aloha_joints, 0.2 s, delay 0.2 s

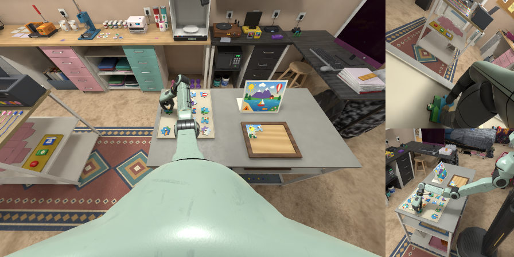R joints -5 48 49 35 -88 -77, 742 172 32, 0 0 -100, 11 99 0, 6, tips 19 39 148, 21 76 150, 8 52 90, -14 49 80. Torso joints 587. Base. Head 0 57. Camera 99 -18 755, 54 1 -84, 0 -100 -1
[-0.090, 0.836, 0.851, 0.619, -1.544, -1.345, 0.05, 0.019, 0.039, 0.148, 0.021, 0.076, 0.150, 0.008, 0.052, 0.090, -0.014, 0.049, 0.080, 0.587, 0.000, 0.000, 0.000, 0.000, 1.000]

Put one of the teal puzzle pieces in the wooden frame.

[-0.091, 0.837, 0.854, 0.619, -1.547, -1.342, 0.00, 0.020, 0.043, 0.148, 0.021, 0.071, 0.150, 0.007, 0.052, 0.090, -0.014, 0.048, 0.079, 0.587, 0.000, 0.000, 0.000, -0.001, 1.000]
